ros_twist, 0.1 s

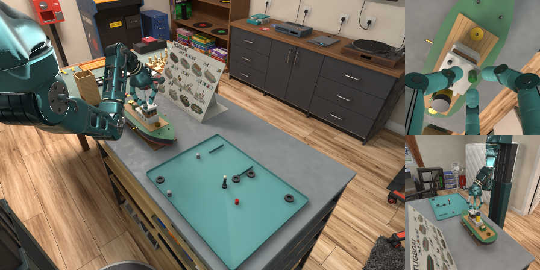R 473 318 1020, 1 0 -100, -100 2 -1, 30, tips 0 -23 153, 20 12 152, -20 11 152. Base. Camera 42 -527 1586, 52 58 -63, 75 -67 0

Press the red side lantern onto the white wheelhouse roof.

twist: {linear: {x: -0.003, y: -0.058, z: 0.161}, angular: {x: 0.00, y: 0.00, z: -0.28}}
gripper: {position: 0.024}
thumb: {thumb_x: 0.000, thumb_y: 0.017, thumb_z: -0.009}
index: {index_x: -0.030, index_y: -0.015, index_z: -0.014}
middle: {middle_x: 0.030, middle_y: -0.015, middle_z: -0.015}
cmd_vel: {linear: {x: 0.000, y: 0.000}, angular: {z: 0.00}}
